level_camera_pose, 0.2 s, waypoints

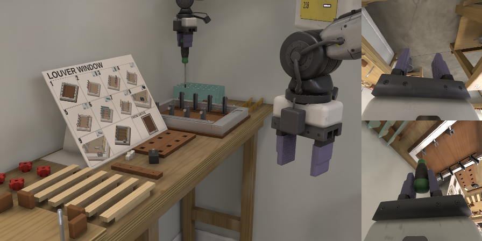R 16 172 1692, 0 100 0, 57 0 -82, 29. L 198 253 626, 0 100 -1, 66 0 -75, 52. Base. Camera 453, 0 28 96, 100 0 0
R504543673500600500557500418029 L549563407500600499566500425052 B500500500

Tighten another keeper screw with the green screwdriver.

R499543675500600500578500437000 L550563407
